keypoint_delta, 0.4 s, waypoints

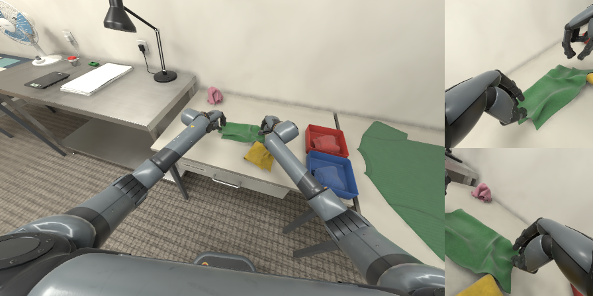R 218 546 581, -10 94 34, 9 -33 94, 9, tips 17 32 123, 24 58 125, 6 58 125, -13 40 67. L -4 543 607, 32 93 18, -44 32 -84, 12, tips 17 -32 123, 25 -61 125, 6 -60 125, -13 -40 67. Base. Head 6 50. Camera 1422, 0 77 64, 100 0 0

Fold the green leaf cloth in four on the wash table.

R497533517503495513502501495t500506501i499494500m500493500r500500501 L540535516488498532472504513t500494500i500508500m500508500r500500500 B500500500
